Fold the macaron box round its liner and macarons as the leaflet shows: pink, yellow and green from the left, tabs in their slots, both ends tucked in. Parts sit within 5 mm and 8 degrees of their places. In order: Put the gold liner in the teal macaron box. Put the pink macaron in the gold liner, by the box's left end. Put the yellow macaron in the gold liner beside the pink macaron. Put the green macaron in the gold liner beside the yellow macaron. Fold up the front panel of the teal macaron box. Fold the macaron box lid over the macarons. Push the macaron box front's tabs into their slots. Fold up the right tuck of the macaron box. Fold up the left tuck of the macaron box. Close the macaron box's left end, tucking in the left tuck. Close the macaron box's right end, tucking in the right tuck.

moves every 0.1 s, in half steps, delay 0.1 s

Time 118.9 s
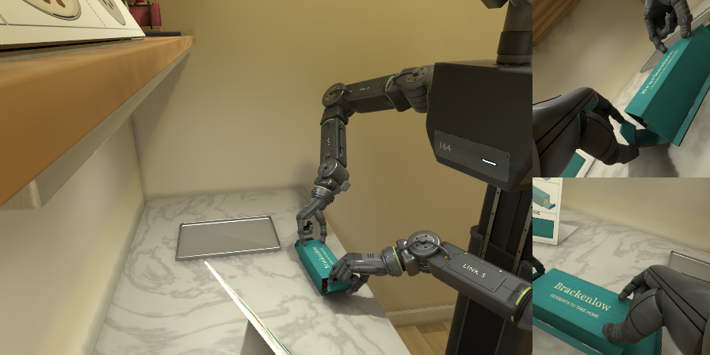C522 R527633462514586451404500473024t513515605i512565605m505537562r492534555l482533550e557556552 L538637422453588498587546480022t512484605i512436606m505463562r492466555l482467550e620604353

L493496508504488466500
L495492512504486476500t501499499
L495492512503482486500i500503499
Ri498504500 L497492512504480494500e490512529
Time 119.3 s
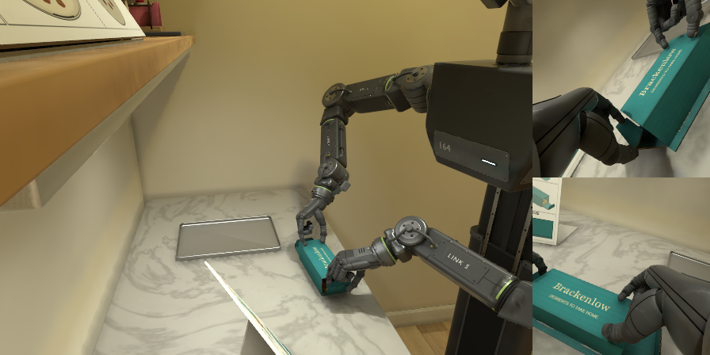C522 R527633462513586451403500474024t514514605i513564606m505537562r492534555l482533550e557556552 L538637423469595498594530487021t512483604i513437606m505463562r492466555l482467550e615604356

L497492510504476504500t502500500
L497492510503474514500i499502500e519524545
L495494510503472518500e536532559
L493496510503470518500t502500500e543534569
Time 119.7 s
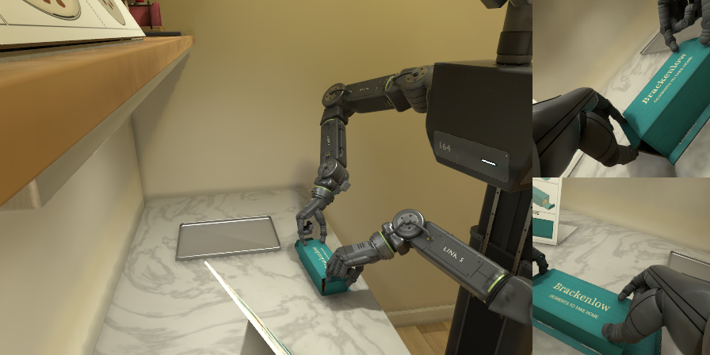C522 R527633462513586451404500474024t514514605i513564606m505537562r492534555l482533550e557556552 L537635425466594495594534502020t512484604i512439605m505463562r492466555l482467550e616608364

L491498509503472516500e537530569
L491500511501476512500t503499500i500499500e530524566
Ri498504500 L491500511501482510500t504499500i500498500e522518556
L493500514502486506500e519512547
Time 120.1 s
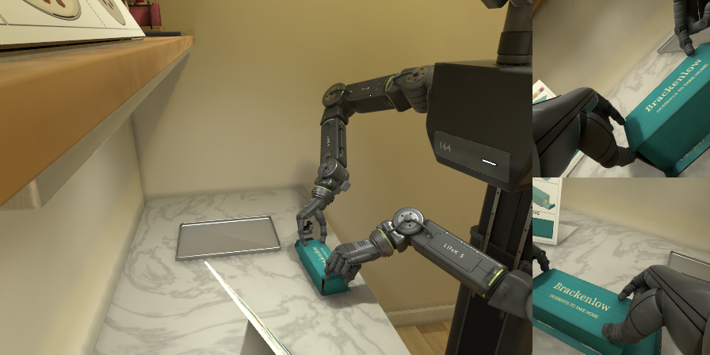C522 R527633462513586451404500474024t513514605i513564605m505537562r492534555l482533550e557556552 L536635426460591491590541515022t507485604i512439605m505463562r492466555l482467550e621612374

L493500512t508497501e518510537
Ri498504500 L494502506t511497501e516506527
L501502490500498502500t514496501e522504505
L504500474t516495501e528502494
